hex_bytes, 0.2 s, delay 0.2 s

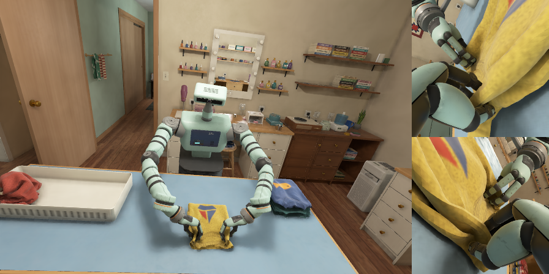R 28 696 530, 18 96 -23, 98 -18 5, 1, tips 13 37 101, 15 51 105, 3 50 105. L 169 695 540, -14 95 -26, 98 17 12, 3, tips 15 -35 102, 22 -50 105, 3 -51 105. Base. Camera 1514, 5 41 91, 99 -11 0

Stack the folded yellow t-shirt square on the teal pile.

7EF813741800800800FFF8008008008008008008008008007F27E3737800800800FFF80080080080080C7F9800800800800800800
